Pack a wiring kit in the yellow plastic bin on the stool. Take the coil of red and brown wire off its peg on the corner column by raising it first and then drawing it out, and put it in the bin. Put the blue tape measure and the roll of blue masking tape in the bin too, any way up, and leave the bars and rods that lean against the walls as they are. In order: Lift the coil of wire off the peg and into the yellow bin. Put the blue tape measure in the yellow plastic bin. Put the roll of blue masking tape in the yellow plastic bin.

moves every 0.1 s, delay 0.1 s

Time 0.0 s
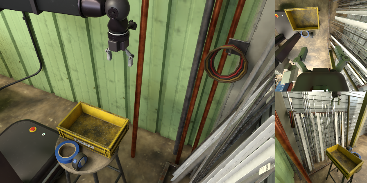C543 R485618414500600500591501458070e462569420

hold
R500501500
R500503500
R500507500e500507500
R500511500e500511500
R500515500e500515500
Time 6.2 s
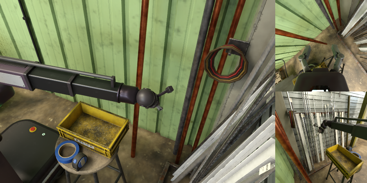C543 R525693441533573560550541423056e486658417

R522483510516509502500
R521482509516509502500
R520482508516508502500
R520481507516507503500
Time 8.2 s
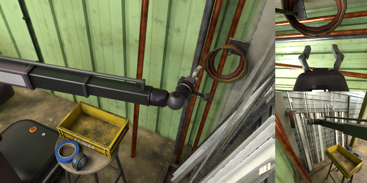C543 R567654447559492580498599512056e515658413

R515482493517501505500
R515483492517500505500
R513485492516500505500
R511487493514500504500
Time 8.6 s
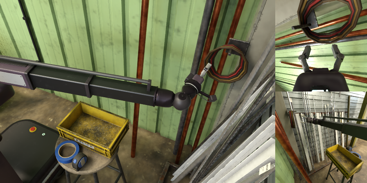C543 R574646444561477576490593537056e520658412

R508490495511500503500
R506493496507500502500
R503496498504500500500
hold
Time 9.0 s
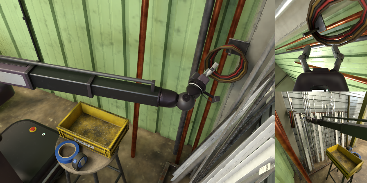C543 R578642441562468571485585551056e524658412

hold
R500500500
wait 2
R500502500
R500507500e500508501
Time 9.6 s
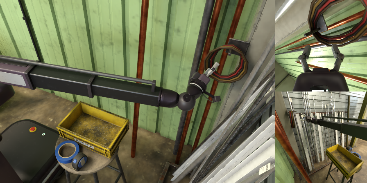C543 R578642441562467571486584552056e524658412

R500514500e500515501
R500521500e499519500
R500527500e499522500
R500528500e499522500
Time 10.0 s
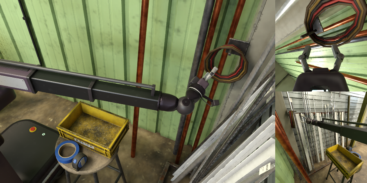C543 R578649441562467571486584552056e524663412

R500526500501500500500e499522500
R500525500e499522500
R500525500e500522500
R500525500e500522500
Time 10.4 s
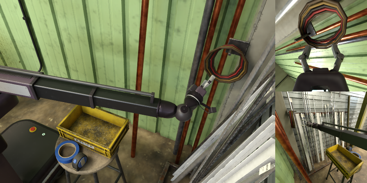C543 R578659441563468571484584552056e524674411

R501524501e500522501
R501523501e500522501
R500519500e500522501
R499511500e500514501
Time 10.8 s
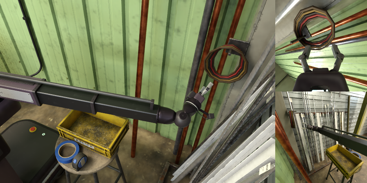C543 R578669441563468571485584552056e524684412

R500503500e500505501
hold
hold
hold
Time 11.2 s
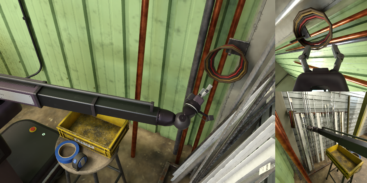C543 R578671441563467571485584553056e524687412

R507500511
R516500522
R523500532500499500500
R526500535500498499500
R524500533
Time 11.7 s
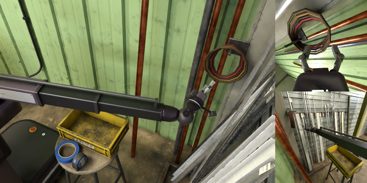C543 R584671449562467571485584553056e530687419

R521500529
R516500522
R512500517500499500500
R508500510
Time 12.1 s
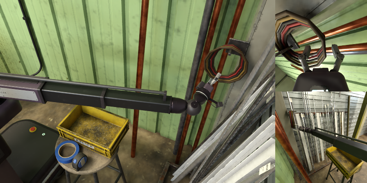C543 R593671462561466572485584552056e540687430

R505500507
hold
hold
hold
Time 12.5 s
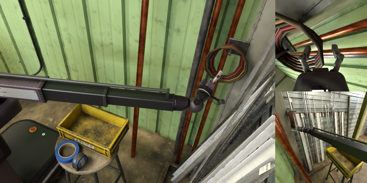C543 R596671465560466572484584552056e542687433

R500500500500500500460
R500500500500500500460
R500500500500500500460
R500500500500500500460
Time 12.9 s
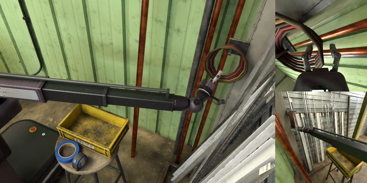C543 R596671465560466572484584552040e542687433

R500500500500500500466
hold
hold
hold
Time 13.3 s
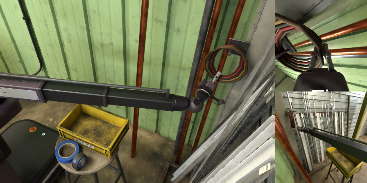C543 R596671465561467572484584552009e542687432

R500499501
hold
hold
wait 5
R499497501
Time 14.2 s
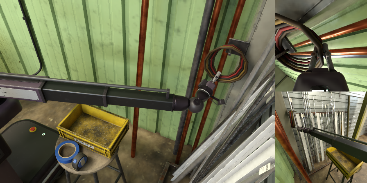C543 R596671465561466572484584552008e542687433

R499490501e500492500
R500482500e500483500
R500476500e501479500
R500472500e501478501
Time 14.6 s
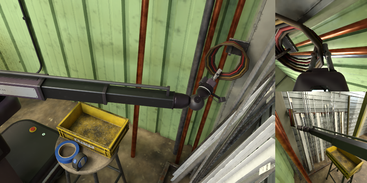C543 R596666465561466572484584552008e542683433

R499473501e501478501
R500478501499500500500e500479500
R500487501e500487500
hold
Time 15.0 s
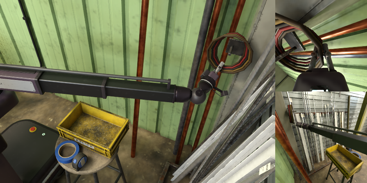C543 R596655465561465571485583553008e542673433

hold
R491501490
R481501477
R472500464499500500500
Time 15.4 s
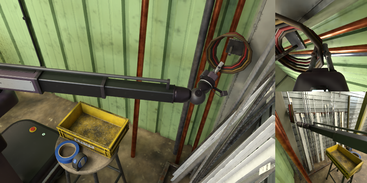C543 R593656462560466572485584553008e541672431

R467501461497500499500
R461505467492501497500
R457510476488502496500
R457514489484502495500
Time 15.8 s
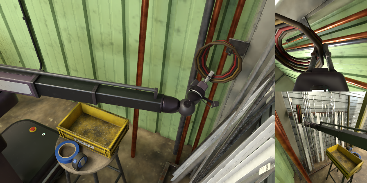C543 R578657447560470574488588546008e527672417

R460516498482502495500
R464517502482501495500
R466517502482499495500
R467518501482498495500
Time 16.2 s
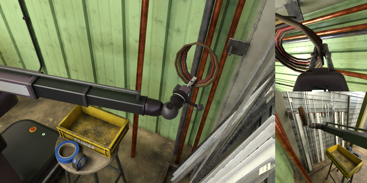C543 R561665445560485579496598522008e509672413

R468518501482498495500
R468519499482498496500
R468520498482497496500
R468519496483496496500
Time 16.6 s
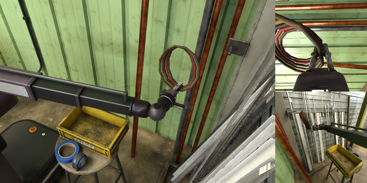C543 R547673445557503582504600494008e497672411

R468520495483495497500
R467521494483495498500
R467521493483494498500
R466520492483494498500
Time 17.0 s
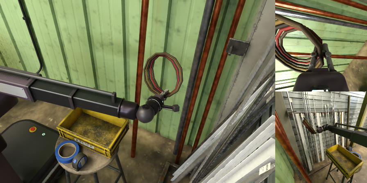C543 R532683443551522583511594467009e485672409

R466520490484493499500
R465520490484493499500
R465521489484492499500
R465521488485492500500
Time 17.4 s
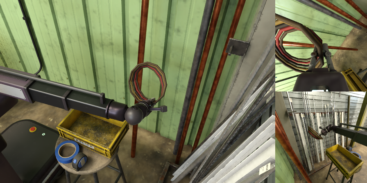C543 R517693439544543579519581445009e474672408

R465520487485491501500
R465519488485491502500
R465518489485490502500
R465518488486490503500
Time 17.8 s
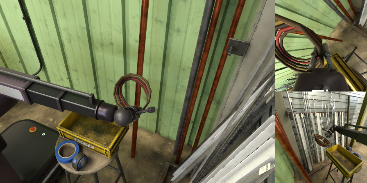C543 R502702433533562571528566430009e464672406

R466517488487490504500
R467515489487489504500
R467514490487488505500
R468513490488488505500
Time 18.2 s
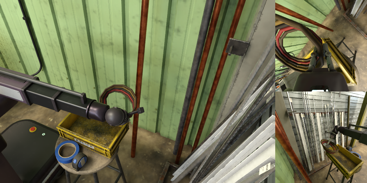C543 R487710428519578560539550422009e455672407

R470512491489488506500
R471511492489487507500
R472509492489487507500
R472507492490487508500
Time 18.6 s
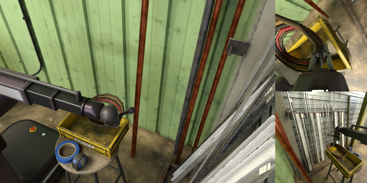C543 R473715424503589545551538423009e450672410

R473505492490487508500
R476504493491489508500
R479502494493491508500
R484501495495493507500
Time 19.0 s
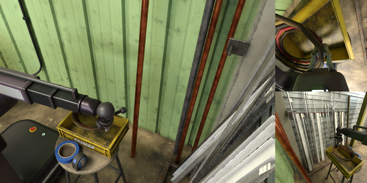C543 R462718421487595530561531428009e446672414

R489499497497495505500
R494499499499497503500
R498499499
hold
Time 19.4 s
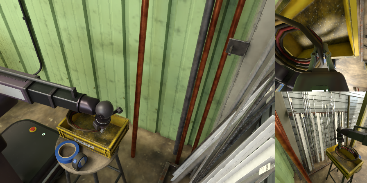C543 R458718419480595524565531431009e445672415

R500499500501500502500
hold
R500499500501500502500
hold
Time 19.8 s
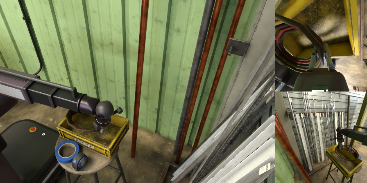C543 R458718419480595524565531430009e445672415

hold
R499500501497500503500
R499501501492500505500
R499501500487500506500
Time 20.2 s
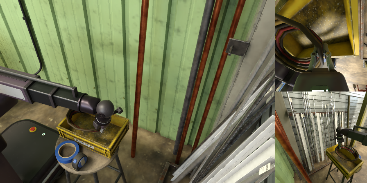C543 R458718419478595520564530429009e445672416

R500500500486500507500
R500499500488500506500
R501498500491500504500
hold
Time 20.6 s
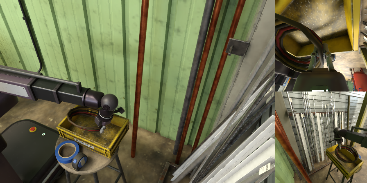C543 R458719419471596500563519424009e448672424

hold
hold
R500501500
R500508500e501509501
R500516500e500517501
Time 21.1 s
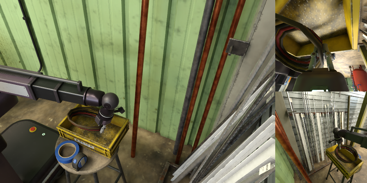C543 R458719419471596498562518424009e449672426

R500523500e499521501
R500526500e499522501
R500525500e499522501
R500522501e501522501
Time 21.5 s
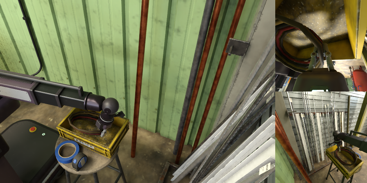C543 R458728419471596498563517424009e448681426

R500514501e502516501
Re501506501
hold
R500498500500500501500
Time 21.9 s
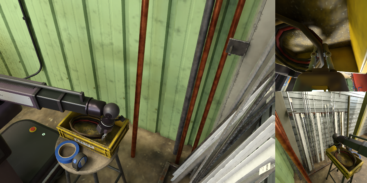C543 R458734419470595498562518424009e449687426

hold
hold
R500501500500500500529
hold
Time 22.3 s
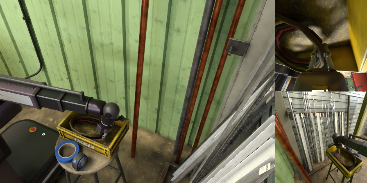C543 R458734419471596498562517424009e449687426

hold
hold
hold
hold
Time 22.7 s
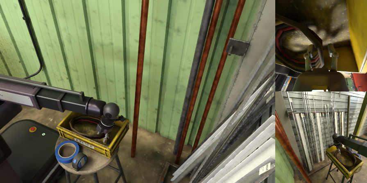C543 R458734419471596498562517424038e449687426

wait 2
R500498500
R500493500e499493500
R500485500e500485500
R500477500e500480500
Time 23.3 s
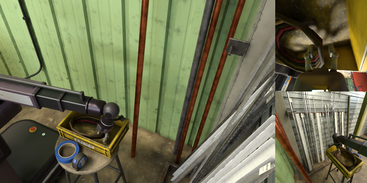C543 R458733419470596498562517424038e449686426

R500472500e502478500
R500472500e502478501
R500472500e501478501
R500472500e500478500
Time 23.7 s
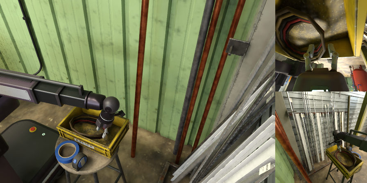C543 R458723419469595497562518424038e449677426

R500472500e500478500
R500475501e499478500
R500482501e497481500
R500491500
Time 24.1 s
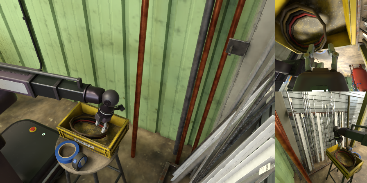C543 R458713419470595498562518424038e449667426

hold
R500501500
hold
hold
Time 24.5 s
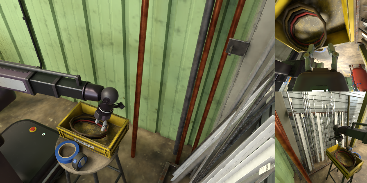C543 R458711419471596498562517424038e449664426

R493501491502496497518
R484503480503493494500
R477503471504490492500
R475503466504488491500
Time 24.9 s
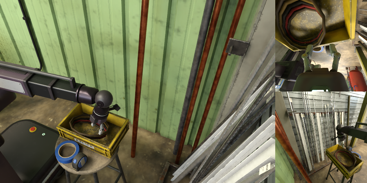C543 R453712413476597499569516429050e443664422

R474503462503488490500
R475502462502489490500
R477502465501490491500
R480501469500492492500
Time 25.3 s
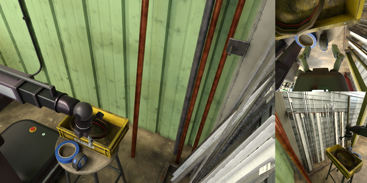C543 R442713397491600501582508443056e427664408

R485500476499494494500
R490499483499496496500
R495500491499498498500
R498500497
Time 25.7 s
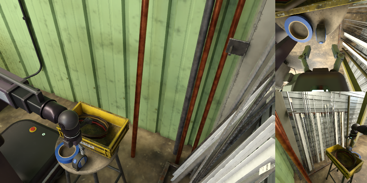C543 R436713387499600500586501450056e416664400

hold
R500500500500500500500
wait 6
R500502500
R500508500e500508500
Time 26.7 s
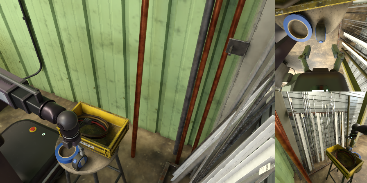C543 R436713387500600500587500450056e415664399

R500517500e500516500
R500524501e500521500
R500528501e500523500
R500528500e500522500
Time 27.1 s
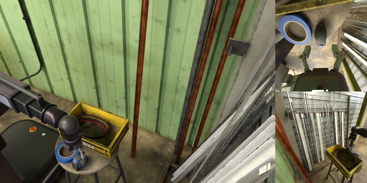C543 R436721387500600500587500450056e415671399

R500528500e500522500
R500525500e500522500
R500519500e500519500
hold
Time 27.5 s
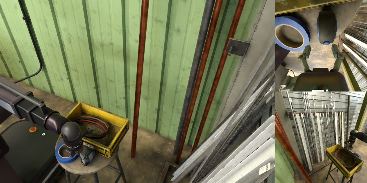C543 R436731387500600500587500450056e415681399

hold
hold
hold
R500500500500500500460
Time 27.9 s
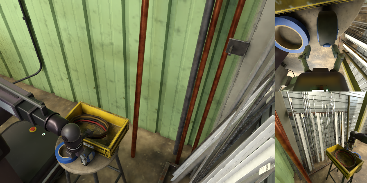C543 R436732387500600500587500450056e415683399

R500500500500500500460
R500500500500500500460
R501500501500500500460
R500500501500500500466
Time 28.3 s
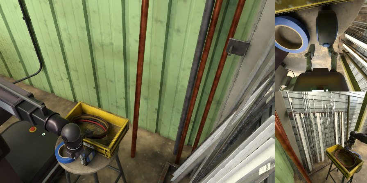C543 R436732387500600500587500450027e415683399

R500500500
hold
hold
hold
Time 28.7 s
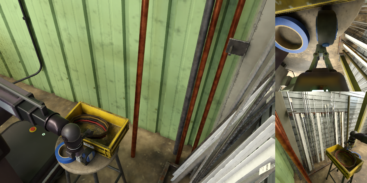C543 R436732387500600500587500450000e415683399

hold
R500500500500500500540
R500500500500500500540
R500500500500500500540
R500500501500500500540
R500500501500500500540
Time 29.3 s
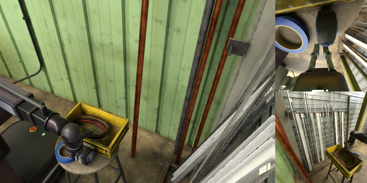C543 R436732387500600500587500450016e415683399

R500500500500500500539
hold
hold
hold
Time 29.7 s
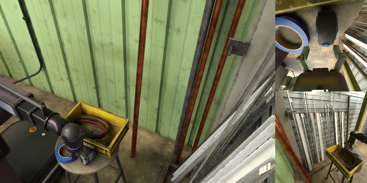C543 R436732387500600500587500450067e415683399

hold
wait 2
R506500503500501500500
R512500506500503500500
R514500510500503500500
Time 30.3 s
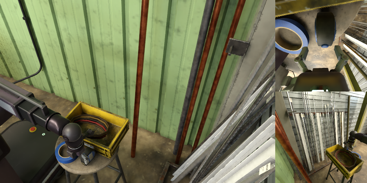C543 R438732388500600500586500449067e416683400

R514500514500502500500
R511500513
R508500510
R504500507
